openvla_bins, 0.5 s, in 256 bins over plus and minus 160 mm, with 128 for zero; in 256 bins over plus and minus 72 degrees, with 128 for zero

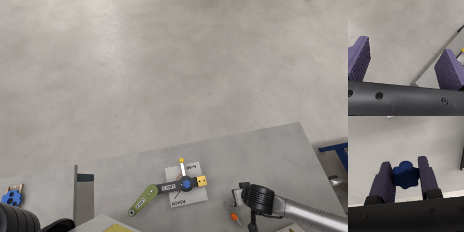R 278 330 678, 0 36 93, -99 12 -5, 34. L -381 -160 181, 44 -38 81, 70 71 -5, 94. Base. Head 20 69. Camera 898, 0 -36 -93

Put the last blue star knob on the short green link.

28 116 105 128 110 80 66 128 128 128 128 128 128 255 128 128 128 128 128
